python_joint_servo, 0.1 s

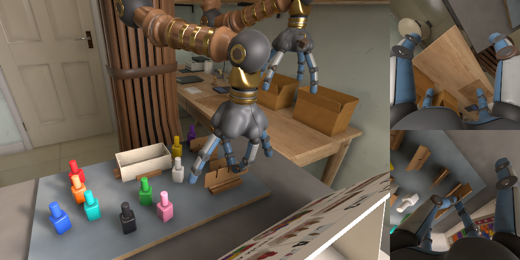R joints -7 26 0 60 0 -86 17, 727 -163 89, 0 0 -100, 98 -17 1, 0, tips 0 -7 178, 122 0 175, 0 9 178, -122 0 175. L joints -23 10 24 102 -4 -111 88, 599 222 217, 0 -1 -100, 0 -100 1, 195, tips 0 110 179, 110 0 179, 0 -110 179, -110 0 179. Torso joints 686. Camera 1020 -528 445, -68 54 -49, 61 79 2
right.servo_j([-0.118, 0.462, -0.007, 1.045, -0.001, -1.499, 0.300])
right.gripper.move(0.000)
right.move_thumb(0.000, -0.007, 0.178)
right.move_index(0.122, 0.000, 0.175)
right.move_middle(0.000, 0.009, 0.178)
right.move_ring(-0.122, 0.000, 0.175)
left.servo_j([-0.407, 0.177, 0.426, 1.784, -0.071, -1.938, 1.531])
left.gripper.move(0.195)
left.move_thumb(0.000, 0.110, 0.179)
left.move_index(0.110, 0.000, 0.179)
left.move_middle(0.000, -0.110, 0.179)
left.move_ring(-0.110, 0.000, 0.179)
torso.move(0.686)

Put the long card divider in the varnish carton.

right.servo_j([-0.118, 0.463, -0.007, 1.052, -0.001, -1.508, 0.300])
right.move_thumb(0.000, 0.008, 0.169)
right.move_middle(0.000, -0.012, 0.163)
